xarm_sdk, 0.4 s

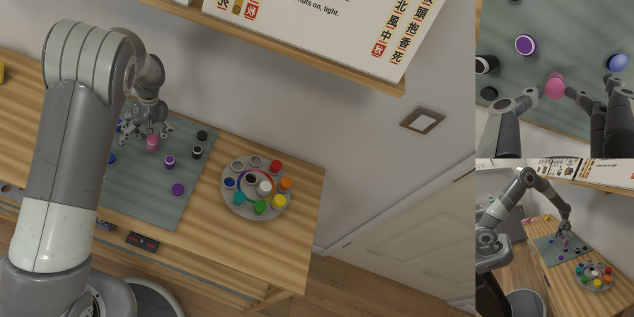R 633 117 81, 0 0 -100, -41 91 0, 37, tips 0 -31 176, 30 97 176, 0 29 178, -30 95 176. Base. Camera 85 -201 926, 57 1 -82, 29 -94 19
arm.set_servo_cartesian([633.3, 116.6, 80.9, -179.8, -0.2, -155.7])
arm.set_gripper_position(204)
arm.move_thumb(0.0, -31.0, 175.9)
arm.move_index(30.3, 97.4, 175.6)
arm.move_middle(0.0, 28.9, 177.5)
arm.move_ring(-30.3, 95.5, 175.7)
base.move(0.0, 0.0, 0.0)

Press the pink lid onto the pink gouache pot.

arm.set_servo_cartesian([633.1, 117.9, 73.5, -179.8, -0.2, -155.7])
arm.set_gripper_position(123)
arm.move_thumb(0.0, -25.4, 174.6)
arm.move_index(30.3, 97.8, 175.4)
arm.move_middle(0.0, 20.3, 175.3)
arm.move_ring(-30.3, 95.1, 175.9)
